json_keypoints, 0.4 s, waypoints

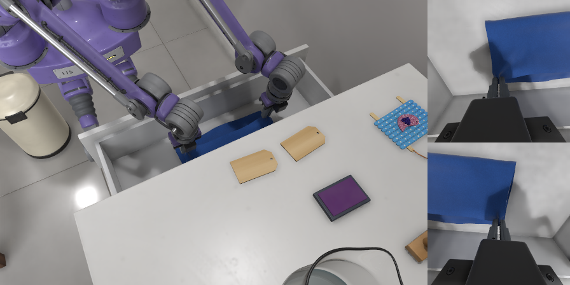R 411 157 585, -24 -1 -97, 0 -100 1, 4. L 412 439 584, -23 0 -97, 0 -100 0, 3. Camera 908 40 1435, -48 20 -85, 44 90 -4
{"right": {"points": [439.5, 157.5, 701.1, 410.5, 169.0, 584.6, 410.6, 144.7, 584.7]}, "left": {"points": [439.6, 438.9, 700.5, 411.6, 426.9, 583.8, 411.6, 450.3, 583.8]}}

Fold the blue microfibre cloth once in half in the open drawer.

{"right": {"points": [404.4, 156.5, 669.0, 366.4, 169.2, 555.2, 366.4, 143.7, 555.2]}, "left": {"points": [404.8, 438.0, 669.5, 370.0, 428.1, 554.6, 369.9, 448.1, 554.7]}}
